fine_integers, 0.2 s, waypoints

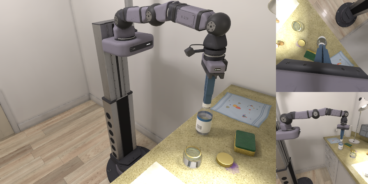R 647 -106 163, 1 1 -100, -65 76 0, 3. Camera 914 -699 553, -65 58 -49, 69 72 -5
64723,-10647,16309,-10818,29417,76,284

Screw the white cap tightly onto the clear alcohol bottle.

65006,-10659,15912,-10820,29417,76,650
